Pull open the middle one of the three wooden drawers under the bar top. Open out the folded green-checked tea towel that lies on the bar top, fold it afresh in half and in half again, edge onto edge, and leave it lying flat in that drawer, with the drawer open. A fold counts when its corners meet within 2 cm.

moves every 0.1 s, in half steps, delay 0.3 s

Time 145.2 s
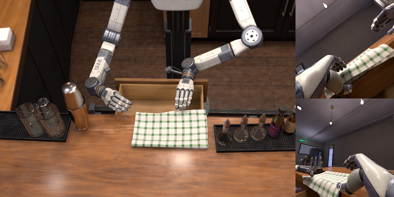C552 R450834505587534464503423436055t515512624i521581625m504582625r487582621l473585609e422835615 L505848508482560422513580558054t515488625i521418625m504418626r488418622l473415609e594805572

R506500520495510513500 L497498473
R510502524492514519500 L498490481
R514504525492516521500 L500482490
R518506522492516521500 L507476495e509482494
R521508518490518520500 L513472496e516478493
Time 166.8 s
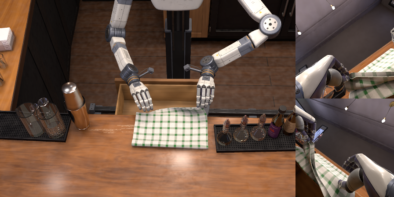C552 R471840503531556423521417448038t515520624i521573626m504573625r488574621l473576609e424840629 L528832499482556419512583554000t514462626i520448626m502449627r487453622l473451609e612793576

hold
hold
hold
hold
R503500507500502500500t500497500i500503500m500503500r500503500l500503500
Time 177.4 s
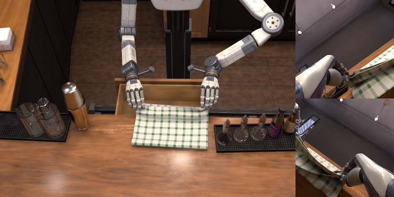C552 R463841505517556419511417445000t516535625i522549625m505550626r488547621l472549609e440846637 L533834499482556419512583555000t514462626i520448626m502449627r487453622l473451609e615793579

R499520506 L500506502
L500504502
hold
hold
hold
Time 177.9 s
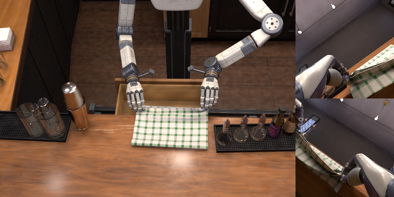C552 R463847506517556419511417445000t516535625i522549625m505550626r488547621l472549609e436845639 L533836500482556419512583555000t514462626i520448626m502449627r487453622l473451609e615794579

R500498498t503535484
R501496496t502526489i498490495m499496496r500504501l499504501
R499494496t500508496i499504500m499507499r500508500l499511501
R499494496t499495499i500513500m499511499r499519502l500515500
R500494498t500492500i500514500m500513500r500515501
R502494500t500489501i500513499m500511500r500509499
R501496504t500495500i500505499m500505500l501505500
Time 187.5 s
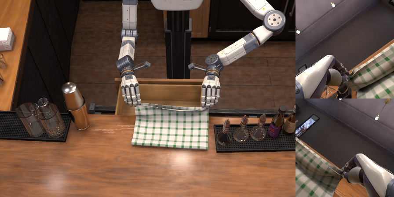C552 R460826499517559421512419442000t513547623i523548625m504553627r487547622l472549610e444845628 L533826493483559421513581557000t514462626i520448626m502449627r487453622l473451609e616787576

R498456447512500502500e465466428 L495456452513500496500
R498458447514500503500e461460427 L496460448513500496500
R498462449516500503500e465456428 L496466448515500497500
R497468451516500503500e480456435 L495470452515500497500
R498474457514500503500e495462444 L496474458513500498500
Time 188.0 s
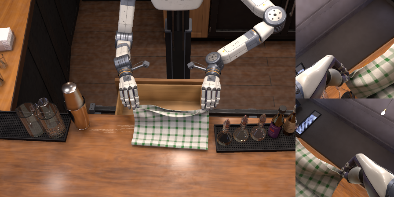C552 R459816488516565426513424436000t513547623i523548625m504553627r487547622l472549610e438839614 L531816483484566426514575564000t514462626i520448626m502449627r487453622l473451609e614780573

R501480465510500502500e500468455 L498480467511500498500
R501490482506500501500 L499490482
R499494494
L500498502502500500500
Rt506526486 L500498502
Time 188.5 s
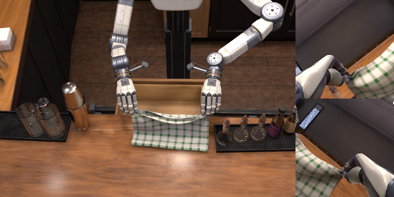C552 R459809477514574434515433427000t513548623i523548625m504554627r487547622l472549610e433828597 L530809472486574434516567572000t514462626i520448626m502449627r487453622l473451609e608770567

R500500500
hold
hold
Ri496483492
L502502500
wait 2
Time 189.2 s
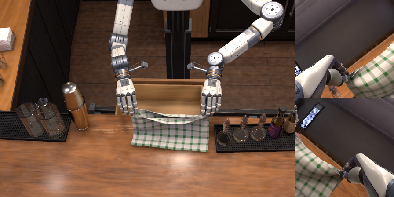C552 R459809477514574435515433427000t513548623i523548625m505554627r487547622l472549610e433828597 L530809472486574435516567573000t514462626i520448626m502449627r487453622l473451609e608770567

hold
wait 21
R501512518498500500500 L501510515496500499500
R501524537494500499500 L502522531494500501500
R500534551490502498500 L506532544491500502500e519530516
R502536555488502498500 L507534546489500502500e519532518
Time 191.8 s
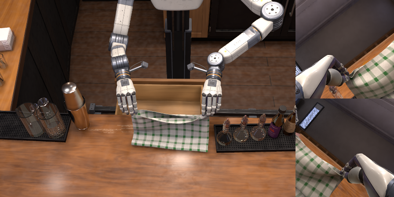C552 R459809477514574435515433427000t512548623i522548625m504554627r487547622l472549610e433828597 L531809472485574435516567573000t514462626i520448626m502449627r487453622l473451609e608770567

R503542558490500498500 L505542548489500502500e519538520
R502544555490500498500 L505544548489500502500e515540519
R502548555488500498500 L505548548487500502500e511540518
R500548553488500498500 L505546546487500502500
R501548549490500498500 L503548545489500502500
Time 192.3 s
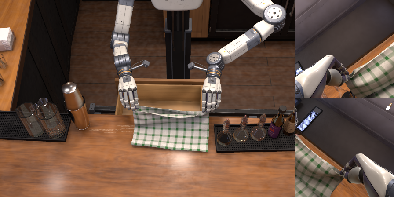C552 R459817489515569429514427433000t512548623i522548625m504554627r487547622l472549610e433837612 L532817482485569429515572567000t514462626i520448626m502449627r487453622l473451609e613778571

R502546543490500498500 L504546542491500502500
R503546537492498498500 L503546535491500502500
R502544531493498497500 L505544529491500502500
R499542524494500497500 L503544527494500501500e498524510
R500540522496500499500 L501542525496500501500e495520505
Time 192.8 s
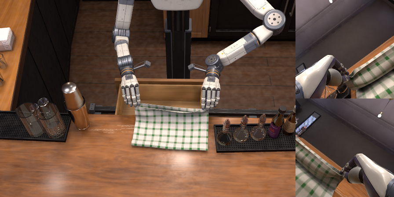C552 R460830503516560422513420441000t512548623i522548625m504554627r487547622l472549610e432843633 L533830495483561422513579559000t514462626i520448626m502449627r487453622l473451609e616790577

R502536521 L502538521
R501532518498500500500 L503534517498500500500
R501528515 L501528515498500500500
R500526512498500500500 L500526512
R500524510 L500522510
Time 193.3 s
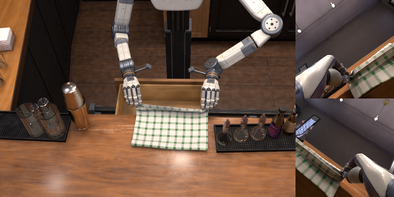C552 R460841509517557420512418444000t512548623i522548625m504554627r487547622l472549610e431844641 L534840501482557420512582556000t514462626i520448626m502449627r487453622l473451609e615796580

R500518508 L501520506
R501510504
R500504502 L502504500
hold
L500500502
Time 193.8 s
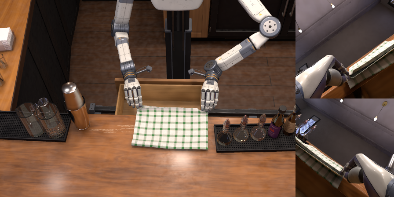C552 R460846512517556419512417445000t512548623i522548625m504554627r487547622l472549610e431844644 L534846504482556419512583555000t514462626i520448626m502449627r487453622l473451609e614799581

hold
L500500500
R500500500
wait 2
Rt506518491i498489495m500493495r500504501l499504500 Lt504471487i500513494m502507495r499495500l498496501
Rt504495499i500509501m499507498r499515502l498513501 Lt502494496i501492501m501490500r499483501l497484502
Rt503472502i500525501m500516498r499526502l499525501 Lt501517499i500480500m500477499r499473501l499472501
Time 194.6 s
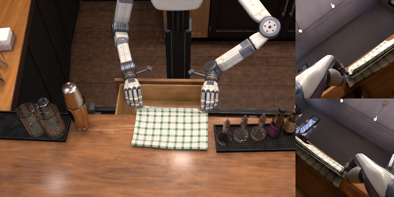C552 R460846512517556419512417445000t512548623i522548625m504554627r487547622l472549610e431844644 L534846504482556419512583555000t514462626i520448626m502449627r487453622l473451609e614799581

Rt504470503i500526501m500523500r500525500l501526500 Lt500524499i499477500m501475499r500474500
Rt504467502i498522499m500517500r501514498 Lt499526500i499481498m502481498r501486499
Rt501486500i499512499m500510500r501508498 Lt500512500i500490499m501492499r501493499l502493499
Rt500495499i500505499l500503499
Rt499501500 Ll501497499
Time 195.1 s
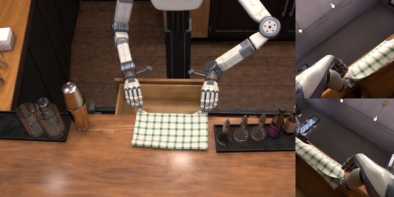C552 R460846512517556419512417445039t515520625i521573626m504575626r487575623l472578610e431844644 L534846504483556419512583555041t515481624i521425626m503424625r487424622l471424610e614799581

hold
hold
hold
hold
hold
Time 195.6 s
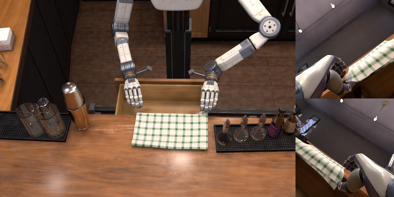C552 R460846512517556419512417445048t515515625i521578625m504578626r487578622l472580609e431844644 L534846504483556419512583555048t515485624i521422625m504422625r487421622l473419609e614799581

hold
hold
hold
R499500504 L502500502
R498500508 L501500506
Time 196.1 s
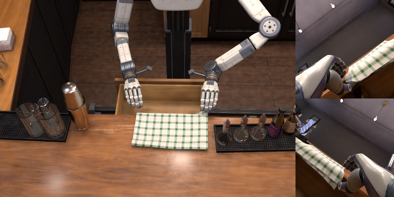C552 R460846512517556419512417445048t515515625i521578625m504578626r487578622l472581609e431844644 L534846504482556419512583555048t515485624i521422625m504422625r487421622l473419609e614799581

R498500512 L502500511
R498500512 L502500513
R498500512 L504500513
R498500512 L502500511
R498500508 L501500506
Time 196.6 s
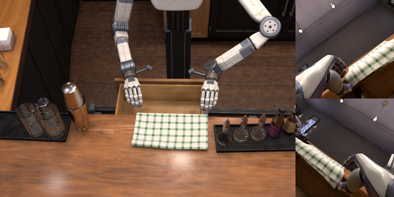C552 R460847514517556419512417445048t515515625i521578625m504578626r487578622l472581609e430844645 L534846505483556419512583555048t515485624i521422625m504422625r487421622l473419609e615799581

R499500504
L500500500
L500500500
Le497496495
hold
hold
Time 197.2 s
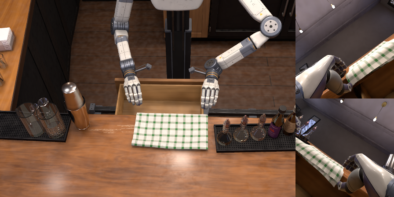C552 R460846516517556419512417445048t515515625i521578625m504578626r487578622l472581609e430844648 L535846507482556419512583555048t515485624i521422625m504422625r487421622l473419609e616800582

hold
R504480491512504502500 L497482493513498498500
R508462479526508505500 L495462485525496495500
R512450472533510506500 L492450478534494494500
R512456470537510507500e550502432 L490456476538494493500e501442472
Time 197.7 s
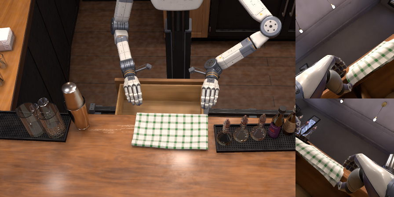C552 R460846516517556419512417445048t515515625i521578625m504578626r487578622l472581609e430844648 L535846507483556419512583555048t515485624i521422625m504422625r487421622l473419609e615799582

R510462467540510506500e514490415 L489464471538496493500e492440468
R509470463540510506500e492480405 L486472469538496493500e484444466
R508482459538510503500e481472399 L486482467538494495500e476452467
R511492455538510503500e473462397 L486490465540492495500
R513498454538510503500e471452395 L489498461540492495500
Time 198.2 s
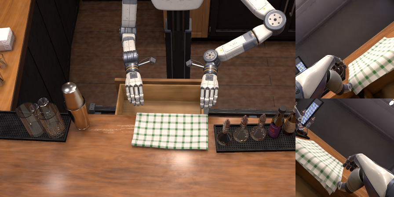C552 R462837510508577437510437423048t515515625i521578625m504578626r487578622l472581609e442845634 L533837502489577438513563576048t515485624i521422625m504422625r487421622l473419609e616787576

R511502451540510504500e473442395 L488500457540494495500
R510506449538510501500e487438400 L488504455537494497500
R510508447539510499500e498434404 L489508453537492497500
R511512443539510499500e504426405 L489514451539492497500
R511516443536510501500e507418412 L487518449537494497500
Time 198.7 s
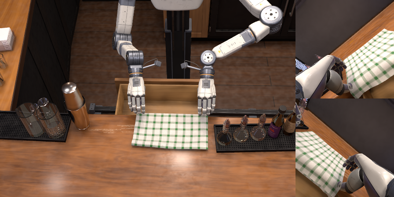C552 R465835499501595467503467406048t515515625i521578625m504578626r487578622l472581609e435835607 L530836494496595468511533594048t515485624i521422625m504422625r487421622l473419609e607775567

R507524454524506501500e502436439 L490524457525496499500
R502530470512504500500e496462469 L493530472512498500500
R498532487e496488491 L500532490
R501524496 L500526498500500500500
R502522500 L502524500
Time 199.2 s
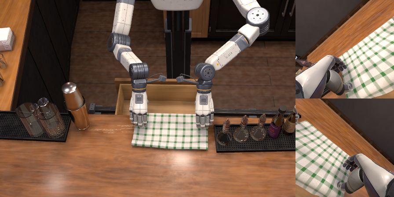C552 R467840486500600498495498400048t515515625i521578625m504578626r487578622l472581609e436816584 L527840482500600498506502600048t515485624i521422625m504422625r487421622l473419609e591771560

R500520498 L500518498
R500514490 L500512492
R499510484 L500510490
R499510475 L499510485
R499510471m500502500 L499510482t500498500
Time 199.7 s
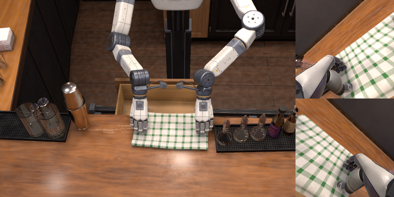C552 R467846484500600500494499400048t515515625i521578625m504578625r487578622l472581609e436815583 L527846481500600500506501600048t515486624i521422625m504422625r487421622l473419609e588775559

R499510473t501503499 L501510482m501499501
R498510477t501504499 L501510484
R497510485i499500501m501503501
Rt501504500 Lt499497500
R499508494 Li501498500
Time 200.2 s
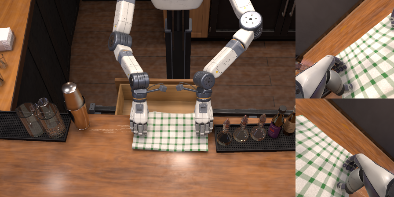C552 R467846480500600500494500400049t514513624i521578625m504577625r487578622l472581609e438812580 L526846478500600500506500600048t515486624i521423625m504422625r487421622l473419609e586775559

Rt501503500m500503500 Lm500498500
Lt500497499
Ri500501500
Rt501502501 Lt500497500m499498501
Rm499502501 Li500499500
L501508496
R500492498 L502492498
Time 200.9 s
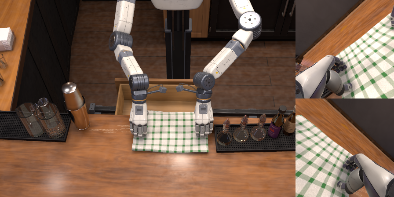C552 R466846478500600499494499400048t515516624i521578626m504579625r487578622l472581609e439811579 L526846477500600499506501600047t515484624i522421625m504422625r487421622l473419609e585776559

R500472502m500500501 L502472502i499500501
R500458522488500500500t500500499m500499500 L502458521490500500500t499500500i499501500
R499454549475500501500t500498500 L503454545476500499500t500502500m500501499
R497464569467500502500t499498500m500498500 L506464562465500501500
R499474569461500501500m500499500 L504476564461500503500e561502524
R498490563459500500500 L503490558461500503500
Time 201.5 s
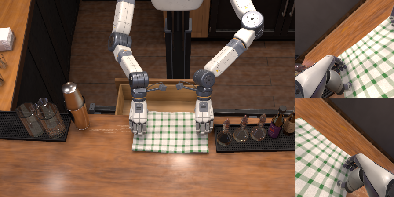C552 R466840480500600495494495400047t516517624i521578626m504580626r487578622l472581609e434815584 L527840479500600495506505600047t515483624i521421626m504420626r487421622l473419609e592772560

R497498557461500503500 L503498549461500503500
R496504554461500503500 L505506550461500501500
R497506557461500503500e470544590 L504508552461500501500
R496512560459500502500 L504514554461500503500
R495518560459500502500 L502520553459500502500e509548518
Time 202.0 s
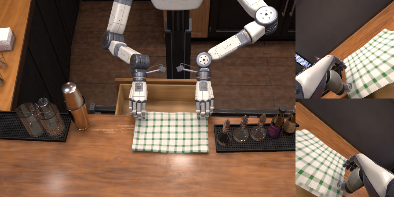C552 R466835496497592461494461408048t515516625i521578626m504578626r487578622l472581609e424830605 L528835493498592460505540592048t515484624i521422625m504421625r487421622l473419609e605777567

R494526550459500500500 L503530545459500500500
R495534538459500500500 L502536533461500501500
R498542520465500501500 L502544519467500502500
R500550508471500503500 L501550506471500501500
R502546500479498502500 L500546500480500500500
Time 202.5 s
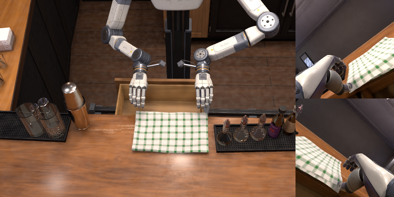C552 R464837508496574433495433426048t515516625i521578626m504579626r487578622l472581609e423838626 L529837504496574433504567574048t515484624i521422625m504421625r487421622l473419609e608787571

R502544498487498502500e546514525 L500540498485500501500e477528502
R500526498494500501500e519504508 L498524498492500500500
L498510498
hold
hold
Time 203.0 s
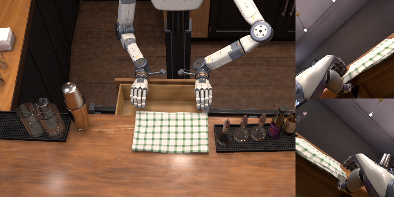C552 R464847510496557418497418443048t515516625i521578626m504579626r487578622l472581609e437846641 L529848506495557418503582557048t515484624i521422625m504421625r487421622l473419609e603799573

hold
R500502490t500495500i500504500m500504500r500505500l501504500e494498489 L500502492t500505500i500495500m500496500r500495500l500497500
R499504482e490496478 L499502484
R499504475l500504500e487494473 L498504477l500497500
R497504473e489494471 L499504475l500498500
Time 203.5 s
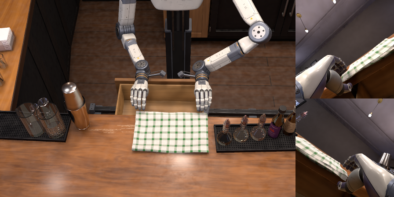C552 R464849510496556417497417444048t515515625i521579626m504579626r487579622l472581609e437846640 L529849506495556417503583556048t515485624i521422625m504421625r487421622l473419609e602800573

R499502471e495494471 L499502473
R499502473 L499500471
R499498473 L499498473
R498496477 L498496477
R499488484 L499488484
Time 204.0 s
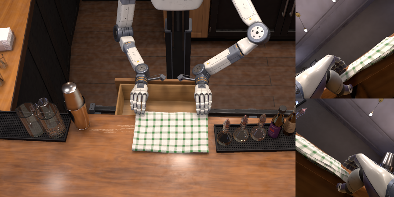C552 R464850504495556417497417444056t515511625i521582626m504582626r487583622l472586609e436844634 L528850500495556417503583556057t515489624i521417625m504418625r487417622l473415609e600799572

R500482492 L500482492
R501476496 L501476496
R500476498 L500476500
R500480500 L500480500
R498484500e502502500 L500484498
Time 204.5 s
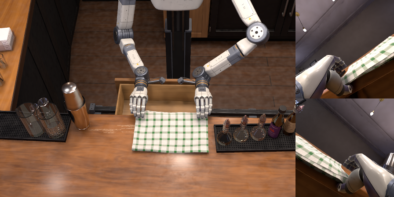C552 R464847499495556417497417444057t515511625i521582626m504582626r487583622l472586609e436843629 L528847495495556417503583556057t515489624i521417625m504418625r487417622l473415609e600798571

R500490500 L500490498
hold
R500500500
hold
hold
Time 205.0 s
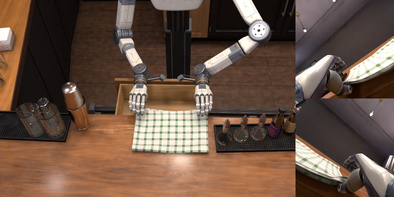C552 R464843498495556417497417444057t515511625i521582626m504582626r487583622l472586609e435843628 L528843495495556417503583556057t515489624i521417625m504418625r487417622l473415609e601796571

hold
R500502500t500505500i500496500m500494500r500495500l500495500 L500502502t500495500i500505500m500505500r500505500l500506500
R500504502 L501504504
R501506504t500505500i500495500m500494500r500495500l500496500 L501506504t500495500i500505500r500505500l500506500e496498497
R501506504t500504500i500495500m500494500r500495500l500496500 L501506504t500496500i500505500m500505500r500505500l500506500
R501504504t500504500i500494500m500494500r500495500l500495500 L499506504t500496500i500505500m500505500r500506500l500506500
R499504504t500504500i500494500m500494500r500495500 L499506504t500496500i500505500r500506500l500505500
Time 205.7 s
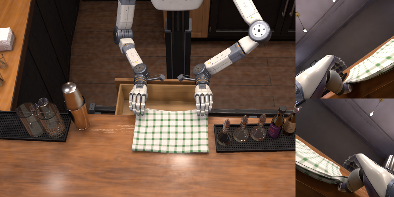C552 R464843499495556417497417444049t515514625i521579626m504577626r487579622l472581609e436843629 L528843495495556417503583556049t515486624i521421625m504422625r487421622l473420609e601796571

R499504504t500505500i500494500m500494500r500495500l500495500 L499506504t500496500i500505500m500505500r500506500l500505500
R501506504t500505500i500494500m500494500r500495500l500495500 L499504504t500496500i500505500m500504500r500506500l500505500
R501506504t500505500i500494500m500494500r500495500l500495500 L501504504t500496500i500505500m500505500r500506500l500505500
R501506504t500506500i500494500m500494500r500494500l500495500 L501504504t500495500i500505500m500505500r500506500l500505500
R499504504t500506500i500494500m500494500r500494500l500495500 L501506504t500495500i500505500m500505500r500506500l500505500
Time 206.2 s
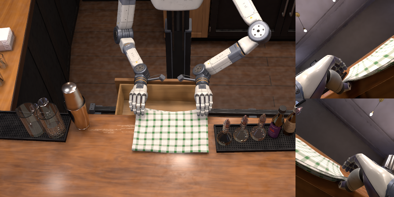C552 R464845500495556417497417444032t515521625i521569626m504567626r487571622l472573609e436844630 L528845496495556417503583556035t515479624i521429625m504429625r487430622l473429609e600797571

R499504504t500506500i500493500m500494500r500494500l500495500 Lt500495500i500505500m500505500r500506500l500505500
R499504504t500506499i500493499m500494499r500494500l500495500 L500504502t500495500i500505500m500505500r500506499l500504500
R501506504t500506499i500493499m500494499r500494500l500494500 L499504504t500495500i500505500m500505500r500506499l500504500
Rt500506500i500494500m500494500r500494500l500494500 L499506504t500495500i500505500m500505500r500506500l500504500
R499504504t500504500m500495500r500494500l500494500 L501504504t500495500i500505500m500505500r500505500l500504500
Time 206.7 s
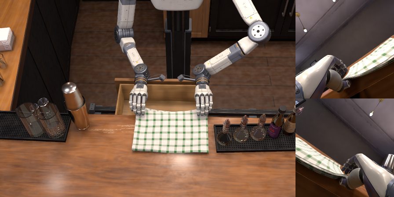C552 R464846501495556417497417444014t515529625i521559626m504558626r487562622l472566609e437844632 L528846497495556417503583556020t515473625i521437625m504437625r487440622l473437609e600797571

R499504504t500504500i500495500m500495500r500494500l500494500 L501504504t500495500i500505500m500505500r500505500l500504500
R499504504t500505500i500494499m500494499r500494500l500494500 L501504504t500494500i500505500m500505500r500506500l500504500
R499504504t500506500i500493499m500493499r500494500l500494500 L499504504t500494500i500505500m500505500r500505500l500505500
Rt500508499m501497498r500494500l501494500 L499504504t500494500i500506500m500505500r500505500l500505500
R500504502t501516495i499491497m501493497l501494500 L500502502t500493500i500507499m500506500l500505500
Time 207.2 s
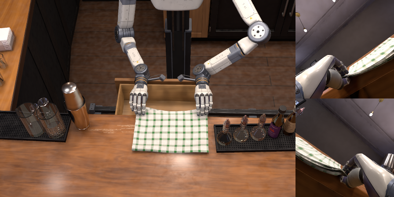C552 R464847502495556417497417444004t515534625i521553626m504553626r487554622l472557609e437845633 L529847498495556417503583556007t515466625i521444626m504444625r487447622l473442609e600798572

R500504502t503528489i499485494m502489495 L500500502t500492499i500508498m500507499l500505500
R500500508t504537483i498480491m501486494 L501496506t500489497m501504498
R501496515 L500492512t502476491i499514495m501507496
R500492520 L499488518t503465485i498519492m501510495
R500488520 L498484520t504462482i497522490m501511494
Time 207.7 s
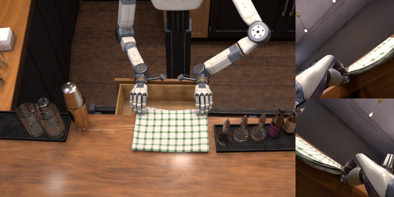C552 R464846503495556417497417445001t516535625i524551626m504551627r487549623l473549610e437845634 L529847500495556417503583556002t515465626i521447626m503448627r487452622l473450609e601798572

R500484520 L498484520e506490499
R501486518 L499486518
R500492510
L499498504
hold
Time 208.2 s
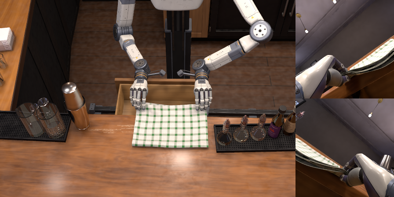C552 R464843508495556417497417444000t515535625i521552626m502550627r487548623l473548610e434844638 L528843504495556417503583556000t516463626i523448626m504449626r487452622l473451609e603797572

hold
hold
R495486513 L495486513
R489470526 L489470526
R485460538 L485458538
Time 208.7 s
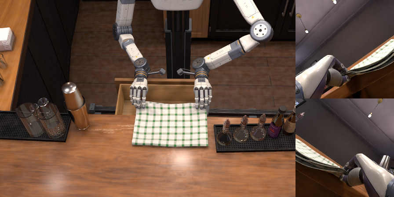C552 R464843508495556417497417444000t515535625i521552626m502550627r487548623l473548610e434844638 L528843505495556417503583556000t516463626i523448626m504449626r487452622l473451609e603797572

R481458545502500500500 L481456545502500500500e505488497
R480456551 L480456551e501488494
R479458557504500501500 L479460555504500499500e499492496
R478464561504500499500 L478466559504500499500e494500497
R478472563504500499500 L478470561504500501500e489504496
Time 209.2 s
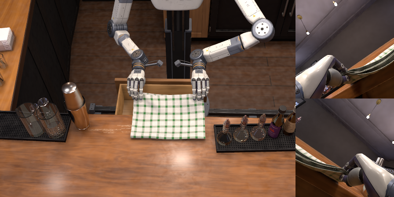C552 R460834518495557418497418443000t515535625i521552626m502550627r487548623l473548610e424842644 L524833515495557418503582557000t516463626i523448626m504449626r487453622l473451609e605794572

R480478561504500499500 L478478563504500501500e484512497
R480482559506500501500 L478484561506500499500e482514497
R480486559508500502500 L480488561508500500500e480516498
R482490562508500500500 L482490560508500500500e482528507
R487498559508500500500 L489498559508500500500e488542518
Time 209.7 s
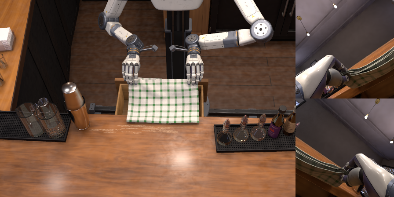C552 R455826534496560420497420440000t515535625i521552626m502550627r487548623l473548610e413837655 L519826531495560420503580560000t516463626i523448626m504449626r487453622l473451609e602796571

R493510556508500500500 L493510556508498500500e495550526
R497524546508500500500e489482545 L497526546508500500500e498554532
R499538535508500500500e500488541 L499538535506500499500e503552537
R500546522506500499500e508496534 L500546522504500499500e506550542
R501544516504500499500e512498531 L501544516504500501500e508544542
